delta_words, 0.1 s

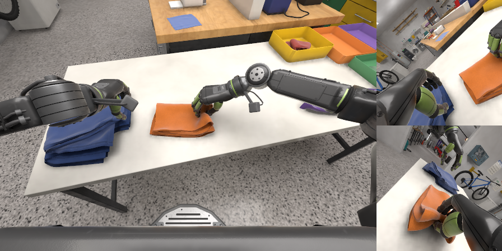R 54 461 371, -26 97 1, -97 -26 4, 11, tips 15 36 123, 21 62 125, 4 62 124, -13 59 122, -27 59 109. L -193 366 322, 0 98 20, -1 20 -98, 46, tips 15 -17 124, 21 -77 126, 4 -77 125, -13 -78 121, -27 -79 110. Base. Head 0 55. Camera 508, 0 82 57, 100 0 0

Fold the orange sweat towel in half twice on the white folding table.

R left 1 up 7 away 1 tipright 1 close 11t502513495i500492497m500497499r500499500l500501500 L right 0 open 1t500500500i500500500m500500500r500500500l500500500 B500500500
